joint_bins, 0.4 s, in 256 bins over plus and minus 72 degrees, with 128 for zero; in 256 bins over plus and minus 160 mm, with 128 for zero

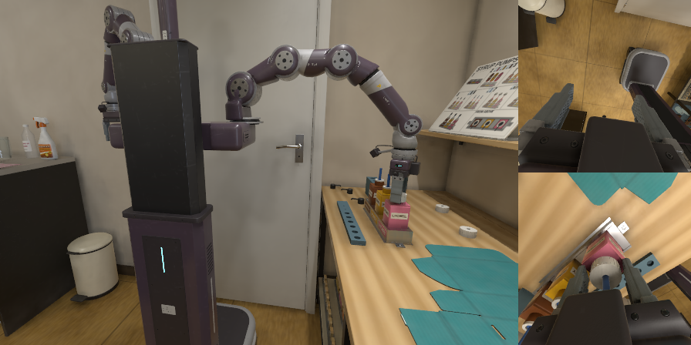R joints 93 62 18 59 0 40 27, 36 -695 140, 0 0 -100, -86 50 0, 55. L joints 62 1 38 113 0 29 -61, 197 442 300, 0 0 -100, 0 -100 0, 94. Torso joints 837. Base. Camera -763 -400 394, 95 19 -23, 19 -98 -1

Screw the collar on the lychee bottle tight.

128 128 128 127 129 128 42 150 128 128 128 128 128 128 128 255 128 128 128 128
